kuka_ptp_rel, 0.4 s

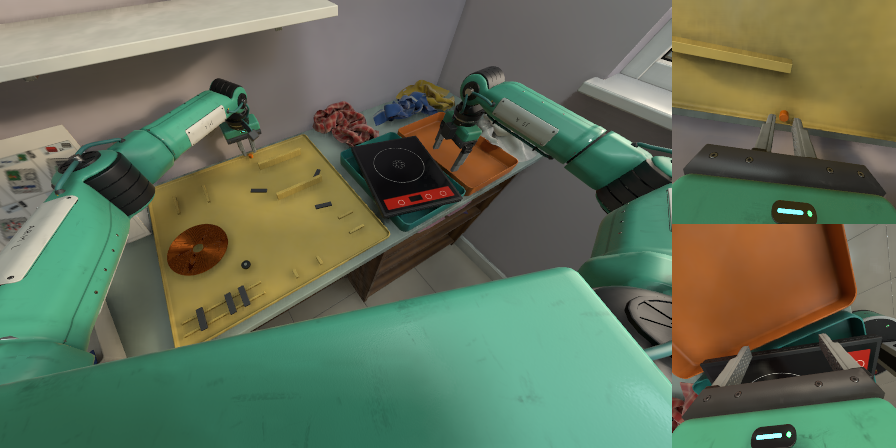R joints 68 61 -65 87 -101 94 109, 619 -470 885, 0 0 -100, -100 -7 0, 100. L joints 80 13 -83 43 -109 79 -129, 831 160 841, 18 6 -98, -34 94 0, 25. Torso joints 583. Base. Camera 126 -16 1361, 54 -11 -83, -20 -98 0

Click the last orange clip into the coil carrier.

L: PTP_REL {A1 -0.46, A2 -0.28, A3 -0.14, A4 -0.69, A5 -0.05, A6 -0.64, A7 -0.79}
